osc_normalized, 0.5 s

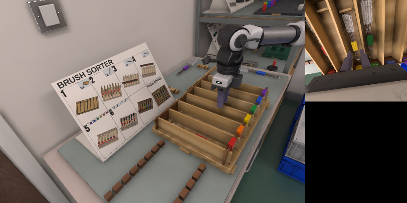R 580 -69 921, 1 0 -100, 0 -100 0, 24. Base. Camera 404 451 1308, 58 -58 -58, -75 -65 -10

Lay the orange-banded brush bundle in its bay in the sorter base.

[0.101, -0.593, 0.101, 0.004, 0.008, -0.105, 0.51, 0.000, 0.000, 0.000]
